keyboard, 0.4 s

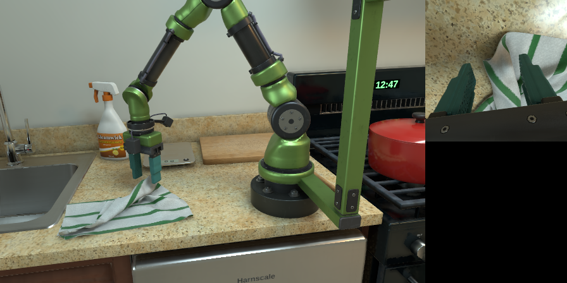R -190 346 788, 0 100 0, 86 0 -51, 56. Camera 394, -1 31 95, 100 4 0

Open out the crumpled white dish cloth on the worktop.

> f15 s1
